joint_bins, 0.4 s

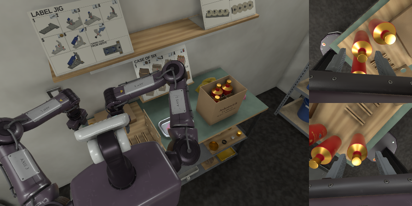R joints 120 25 -118 109 -67 20 36, 446 -88 329, 0 0 -100, -71 -71 0, 61. L joints 118 16 -128 84 -63 30 22, 551 104 328, 0 0 -100, 71 -70 0, 60. Torso joints 926. Base. Camera -186 -4 1214, 61 -28 -75, -46 -89 -4

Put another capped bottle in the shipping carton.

117 112 135 129 132 119 147 141 109 109 127 94 129 130 118 140 128 128 128 128
